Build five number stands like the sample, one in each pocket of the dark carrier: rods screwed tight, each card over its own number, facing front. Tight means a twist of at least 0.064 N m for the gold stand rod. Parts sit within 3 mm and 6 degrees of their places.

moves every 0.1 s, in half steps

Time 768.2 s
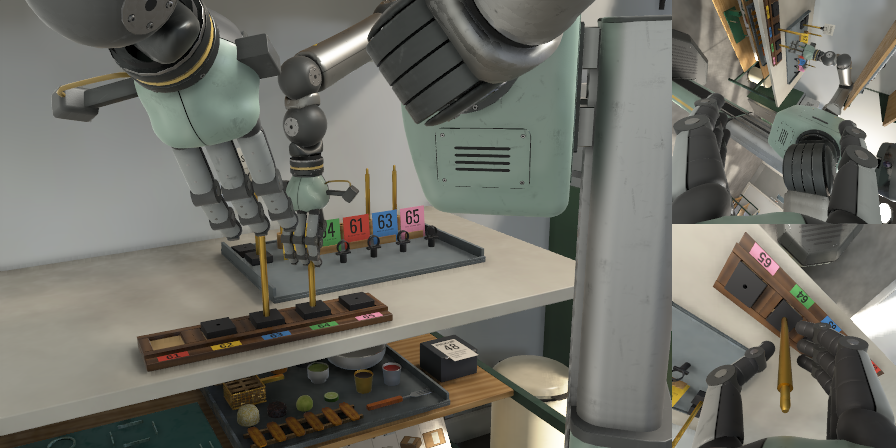C515 R485595551500600500475500403025t500480645i523522647m500523647r477522647e529495601 L482517387516547587491413549126t500576645i523426647m500426647r477426647e555463337

R500500500500390500500e497492499
R502500499500392500500
R502498499500392500500
R502498499500392500500e497490499
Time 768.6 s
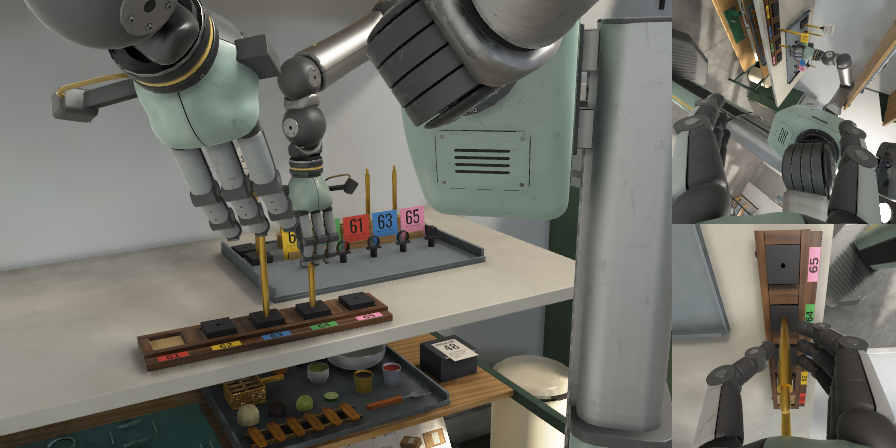C515 R485595551500600500554500416025t500480645i523522647m500523647r477522647e529494601 L482517387517547587491413549126t500576645i523426647m500426647r477426647e555463337

R500500500500392500500
R502500499500390500500
R502498499500390500500e497492499
R504498498500390500500
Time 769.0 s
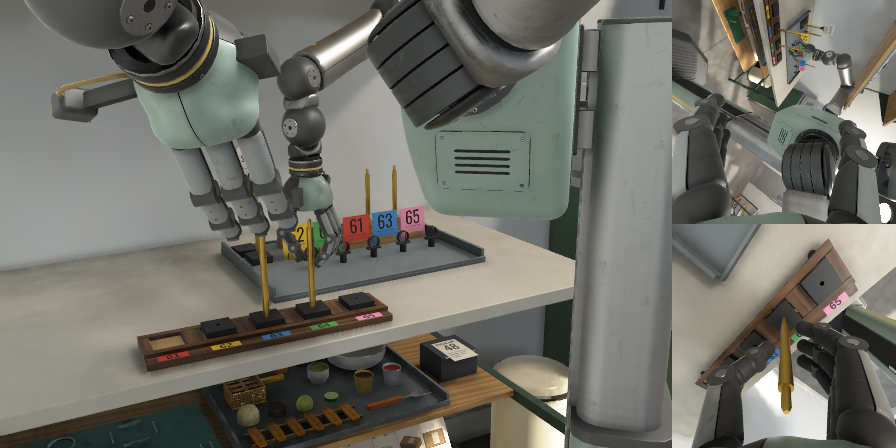C515 R485595551500600500598500482025t500480645i523522647m500523647r477522647e528493600 L482517387517547587491413549126t500576645i523426647m500426647r477426647e555463337

R504498498498390501500e496490495
R504500498498390501500
R502498499501390502500
R504500500501390502500
